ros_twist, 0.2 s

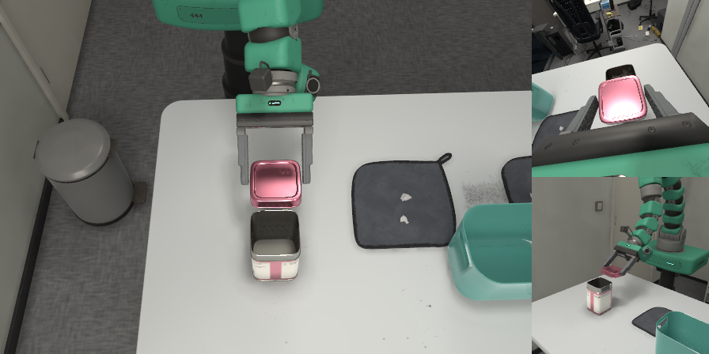R 605 63 150, 83 -1 -55, -1 -100 0, 81. Camera 974 48 777, -51 0 -86, 3 100 -1

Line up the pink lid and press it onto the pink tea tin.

twist: {linear: {x: 0.156, y: -0.011, z: -0.012}, angular: {x: 0.00, y: 0.00, z: 0.04}}
gripper: {position: 0.071}
